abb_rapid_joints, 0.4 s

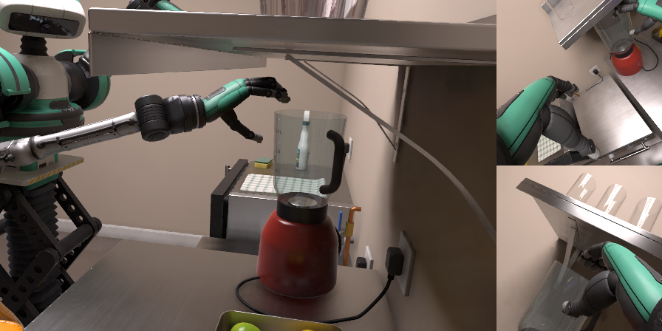R joints 55 54 -38 84 124 -14 -55, 682 -257 345, 77 43 -47, 41 22 88, 73, tips 15 3 125, 21 92 125, 4 91 125, -13 91 122, -27 93 108. L joints 142 18 -98 90 -77 86 -109, 430 -34 448, 0 0 -100, -100 0 0, 96, tips 15 12 123, 21 -106 124, 4 -106 125, -13 -107 122, -28 -104 102. Torso joints 344. Camera 762 -1054 448, -14 96 -24, 99 15 6
T_ROB_R: MoveAbsJ [54.9,53.6,-38.0,84.3,123.5,-13.7,-54.7], vmax, fine, tool0;
T_ROB_R: g_MoveTo 73.0;
T_ROB_R: Set_thumb [14.9,3.2,124.5];
T_ROB_R: Set_index [20.9,91.5,125.3];
T_ROB_R: Set_middle [3.8,90.8,125.2];
T_ROB_R: Set_ring [-12.6,90.8,121.8];
T_ROB_R: Set_little [-27.4,92.6,108.0];
T_ROB_L: MoveAbsJ [142.3,17.7,-98.0,89.9,-77.4,86.1,-109.1], vmax, fine, tool0;
T_ROB_L: g_MoveTo 96.0;
T_ROB_L: Set_thumb [15.0,12.0,123.1];
T_ROB_L: Set_index [21.1,-105.6,124.2];
T_ROB_L: Set_middle [4.0,-106.2,125.3];
T_ROB_L: Set_ring [-12.6,-106.9,121.5];
T_ROB_L: Set_little [-28.2,-104.3,102.2];
Set_torso [343.7];

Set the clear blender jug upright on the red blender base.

T_ROB_R: MoveAbsJ [34.7,59.4,-18.8,95.7,132.7,-14.5,-63.8], vmax, fine, tool0;
T_ROB_R: g_MoveTo 72.6;
T_ROB_R: Set_thumb [14.8,3.2,124.7];
T_ROB_R: Set_index [21.0,91.3,125.2];
T_ROB_R: Set_middle [3.9,90.7,124.9];
T_ROB_R: Set_ring [-12.6,90.9,121.7];
T_ROB_R: Set_little [-27.5,92.9,107.9];
T_ROB_L: MoveAbsJ [142.3,17.7,-98.1,90.0,-77.5,86.0,-108.9], vmax, fine, tool0;
Set_torso [344.8];
